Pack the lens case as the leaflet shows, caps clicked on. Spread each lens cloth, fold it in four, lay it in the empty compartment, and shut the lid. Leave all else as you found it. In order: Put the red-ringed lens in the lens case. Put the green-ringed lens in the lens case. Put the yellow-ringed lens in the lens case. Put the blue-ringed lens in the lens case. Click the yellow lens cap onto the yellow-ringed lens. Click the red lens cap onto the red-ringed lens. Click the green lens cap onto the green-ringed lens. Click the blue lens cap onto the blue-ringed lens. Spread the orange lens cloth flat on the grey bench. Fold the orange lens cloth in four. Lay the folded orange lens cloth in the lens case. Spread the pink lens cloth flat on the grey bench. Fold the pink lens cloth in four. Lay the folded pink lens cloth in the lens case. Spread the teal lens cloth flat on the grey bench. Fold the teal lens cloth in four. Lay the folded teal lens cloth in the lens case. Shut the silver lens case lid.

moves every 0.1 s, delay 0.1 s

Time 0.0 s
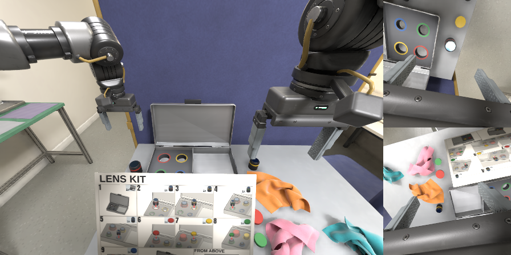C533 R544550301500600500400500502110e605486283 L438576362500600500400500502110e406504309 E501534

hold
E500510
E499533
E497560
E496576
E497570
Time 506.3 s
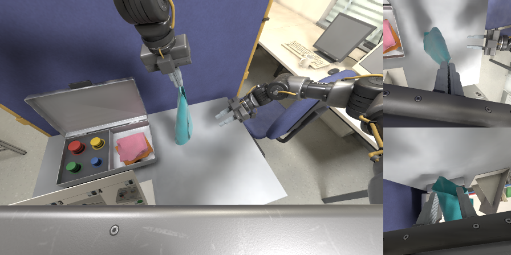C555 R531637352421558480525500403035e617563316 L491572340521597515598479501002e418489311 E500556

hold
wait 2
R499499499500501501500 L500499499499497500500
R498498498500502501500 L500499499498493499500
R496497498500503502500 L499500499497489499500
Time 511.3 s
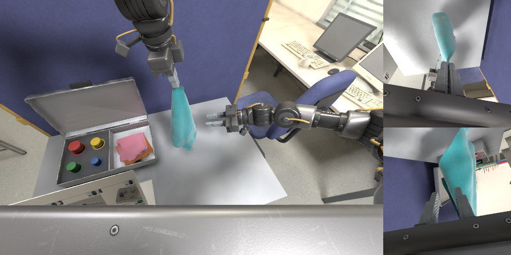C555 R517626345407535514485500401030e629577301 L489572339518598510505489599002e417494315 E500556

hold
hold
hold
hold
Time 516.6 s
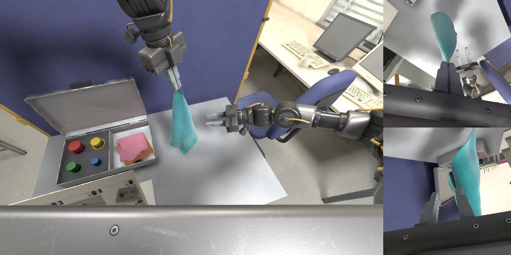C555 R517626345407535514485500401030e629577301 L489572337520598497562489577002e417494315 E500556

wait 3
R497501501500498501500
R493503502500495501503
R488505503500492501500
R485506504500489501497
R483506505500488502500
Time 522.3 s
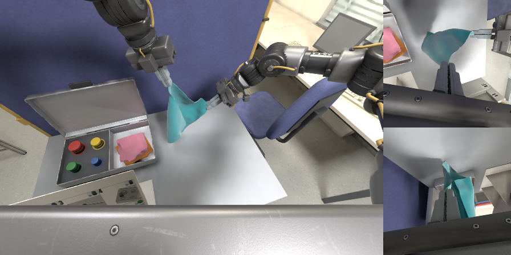C555 R519616358435575489519503402002e608543322 L482574343528596509595474482002e406493311 E500556

R515484512504498489500e490469502 L496505508506518499500
R514484512504499489500 L495505507506517499500
R514485513504499488500 L495506508506517500500e495502499
R512486512504499488500 L495507509507517500500e497502500
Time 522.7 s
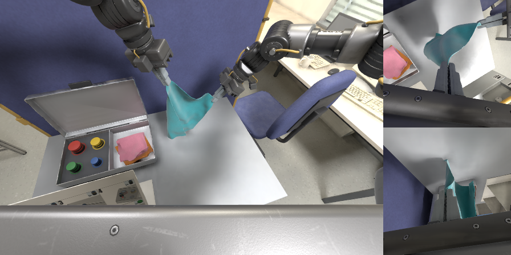C555 R525610363446584492522505403002e603532323 L480576347531595510587476458002e404495311 E500556

R508488513504499490500 L495509511507517502500
R505489515505499491500 L494512513508517504500
R503492516506500491500 L494514515508516506500
R502492516506500491500 L494515516509516506500
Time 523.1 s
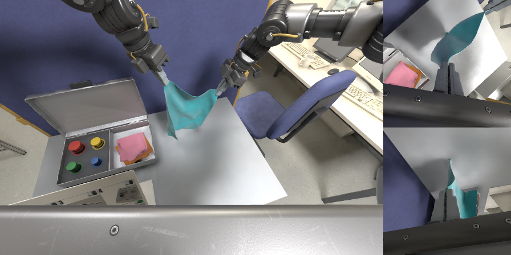C555 R528606368457590496524507403002e598526324 L479580350531594511577482439002e404496312 E500556

R501492516506500492500 L494515516509516506500
R500491516506500492500 L494515515509516506500
R501491516507500492500 L494515515509516506500
R501491515507500491500 L494516516509515506500
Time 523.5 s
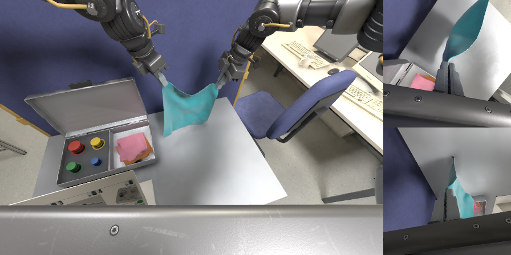C555 R528603374467594503524511404002e591521325 L476585356526595516563496423002e407497314 E500556

R501492516506500491500 L494516516508515506500
R501491516506500492500 L494515516508515506500
R501491517506500492500 L494515516509516506500
R501491515506500492500 L495515515509515506500e502512508
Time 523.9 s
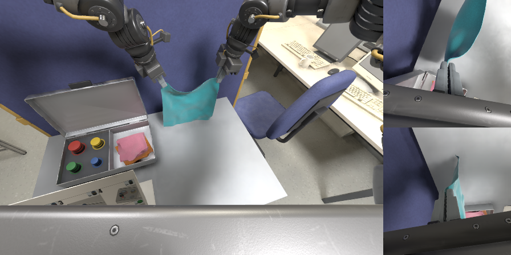C555 R529599381479597512526517405002e581515326 L474592364522595523543511411002e410501317 E500556

R500493512505500493500 L497511511507512505500e500512507
R500495508504500496500 L497507508504508503500e500509505
R501498503502500498500 L498503504502504502500
R501499501
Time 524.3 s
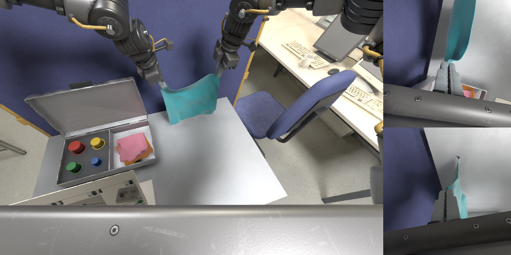C555 R529597385487598518528521406002e577513326 L472597368521594527529521406002e411504319 E500556

hold
hold
L500500500
hold
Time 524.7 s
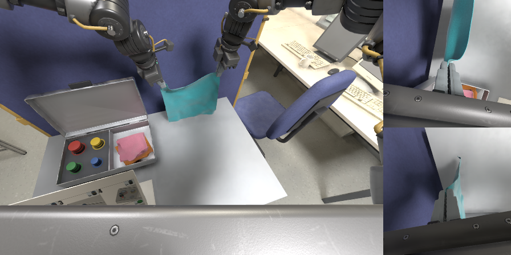C555 R529597385487598518528521406002e576513326 L472597368520594527528521406002e411504319 E500556

hold
hold
R500500499
hold
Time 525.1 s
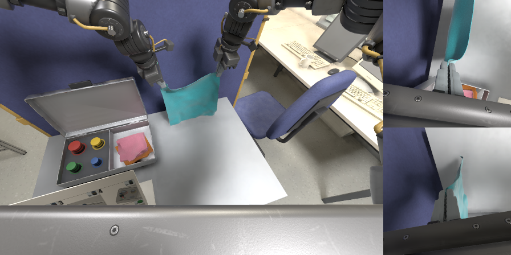C555 R529597385487598518528521406002e576513326 L472597368520594527528521406002e411504319 E500556

hold
hold
hold
hold
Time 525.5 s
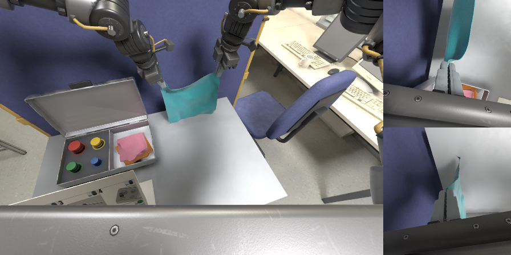C555 R529597385487598518528521406002e576513326 L472597368520594527528521406002e411504319 E500556

hold
hold
hold
hold
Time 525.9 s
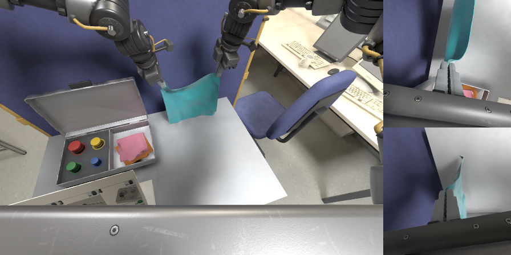C555 R529597385487598518528521406002e576513326 L472597368520594527528521406002e411504319 E500556

hold
hold
hold
hold
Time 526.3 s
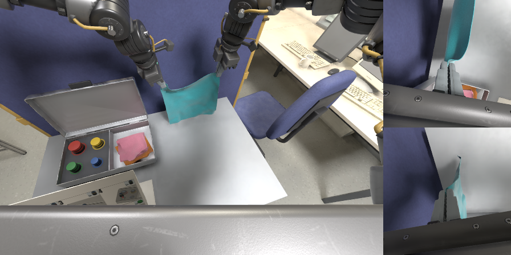C555 R529597385487598518528521406002e576513326 L472597368520594527528521406002e411504319 E500556

hold
hold
hold
hold
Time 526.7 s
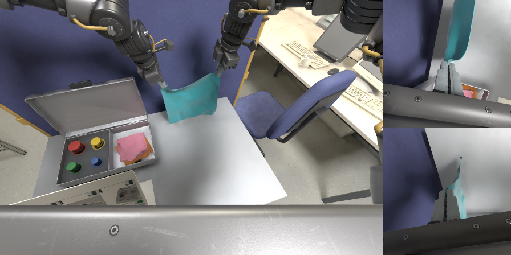C555 R529597385487598518528521406002e576513326 L472597368520594527528521406002e411504319 E500556

hold
hold
hold
hold
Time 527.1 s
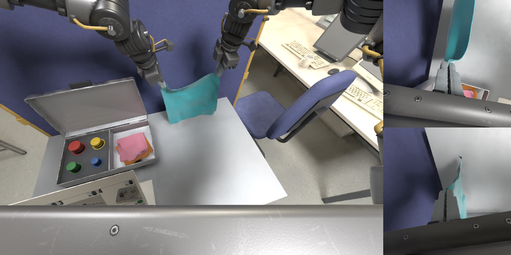C555 R529597385487598518528521406002e576513326 L472597368520594527528521406002e411504319 E500556

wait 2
R499503505502500500500 L498503505502500500500
R498507511504500501500 L495507509504501501500
R498514513505500501500 L493515511505500501500
R499519510505500502500 L493520508505500501500
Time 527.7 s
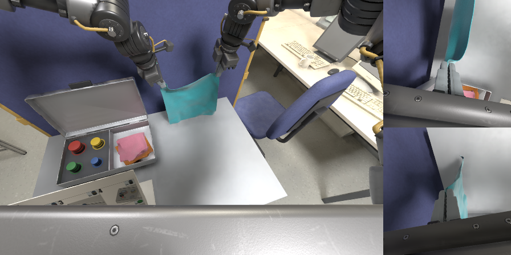C555 R528599388487597521528524407002e576516327 L471598370520593530527524407002e410506321 E500556

R501524501 L496524500503500501500e497518508
R502525491 L500525492e496523509
R504524483 L504525484501500501500e498520508
R504524479 L505524479500500501500
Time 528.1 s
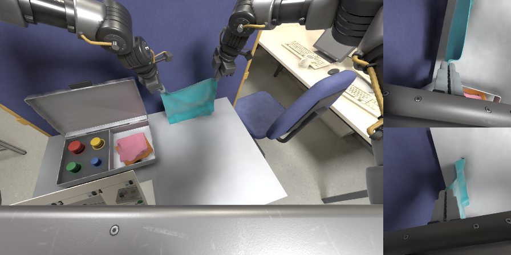C555 R529608387486596524527527408002e580521328 L470608370519593533527528408002e409513323 E500556

R505523477e514506499 L506522476500500501500
R506522476 L506521476
R506522476 L506521476499500501500
R506521477 L506521476499500502500
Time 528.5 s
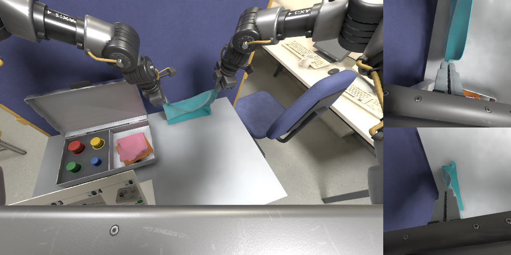C555 R531616378486596524527527408002e586524327 L472616361517593533527528408002e411517326 E500556

R505521477 L506522476
R506521477 L506523476500499501500
R505521476 L506522477500499501500
R506521476 L506521476
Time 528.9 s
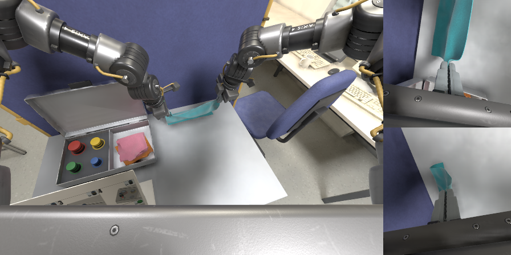C555 R533625369486596524527527408002e591528327 L474625352516593533528528408002e416523328 E500556

R506520476 L506521477500500502500
R507522476 L505522476
R508522477e507512500 L506522476499500502500
R508523476 L506522476e514526507
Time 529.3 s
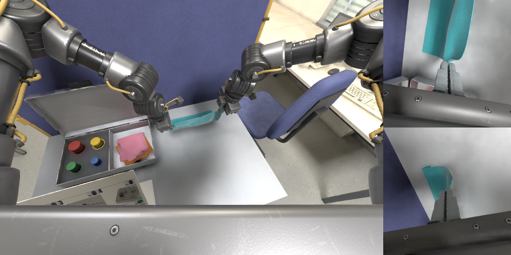C555 R535633360486596524527527408002e594533327 L477633343514594533527528408002e422529331 E500556

R507521477 L507521477499499501500e515526506
R506522476 L506522476500499501500e517525505
R506521477 L506521477500500502500
R506521477e509522499 L507521476500500502500
